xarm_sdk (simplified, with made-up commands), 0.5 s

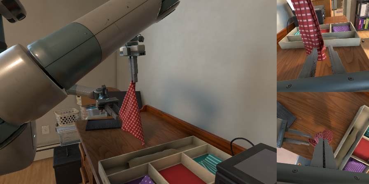R 559 101 338, 13 4 -99, 25 -97 0, 2. L 502 159 139, 9 -95 -29, -100 -9 0, 30. Base. Camera 158 -584 423, 52 84 -18, 85 -52 2
right.set_servo_cartesian([558.7, 100.8, 337.6, -179.7, -7.7, 14.7])
right.set_gripper_position(13)
left.set_servo_cartesian([502.3, 159.2, 138.8, 179.3, -73.0, -83.9])
left.set_gripper_position(202)
base.move(0.0, 0.0, 0.0)

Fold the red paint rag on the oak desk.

right.set_servo_cartesian([558.5, 101.0, 337.7, -179.7, -7.7, 14.8])
right.set_gripper_position(2)
left.set_servo_cartesian([502.6, 154.9, 138.6, 181.0, -72.7, -85.5])
left.set_gripper_position(3)
